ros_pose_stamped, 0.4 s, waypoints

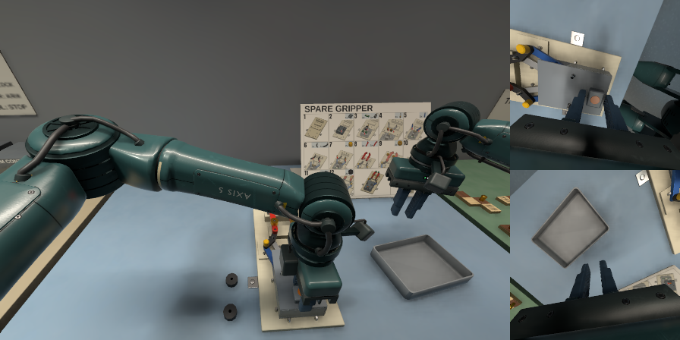R 443 -359 111, 0 0 -100, 32 95 0, 19. L 305 -100 60, -1 1 -100, -100 0 1, 34. Base. Camera 118 -5 443, 84 -5 -54, -6 -100 0
right_pose: {position: {x: 0.4426, y: -0.3590, z: 0.1106}, orientation: {x: 0.164, y: 0.986, z: 0.002, w: 0.002}}
right_gripper: {position: 0.0186}
left_pose: {position: {x: 0.3045, y: -0.0997, z: 0.0602}, orientation: {x: 0.709, y: -0.706, z: -0.008, w: 0.001}}
left_gripper: {position: 0.0338}
base: {forward: 0.0000, left: 0.0000, turn_left: 0.000}

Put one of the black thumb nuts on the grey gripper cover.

right_pose: {position: {x: 0.4427, y: -0.3589, z: 0.1106}, orientation: {x: 0.164, y: 0.986, z: -0.003, w: -0.001}}
left_pose: {position: {x: 0.3045, y: -0.0997, z: 0.0692}, orientation: {x: 0.711, y: -0.703, z: -0.003, w: -0.002}}
